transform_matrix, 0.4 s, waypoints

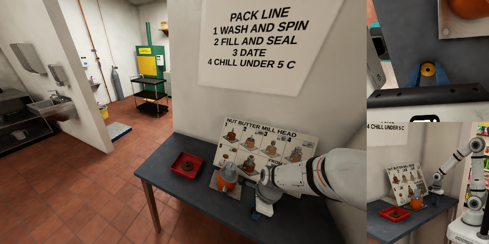R 370 42 19, 0 0 -100, 100 3 0, 30. Base. Camera 4 192 609, 76 40 -51, 47 -89 0
matrix: -0.028 1.000 -0.002 0.370 1.000 0.028 -0.001 0.042 0.000 -0.002 -1.000 0.019; gripper: 0.030
base: 0.000 0.000 0.000

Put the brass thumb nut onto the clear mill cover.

matrix: -0.450 0.893 0.002 0.379 0.893 0.450 -0.001 0.052 -0.002 0.001 -1.000 0.109; gripper: 0.000
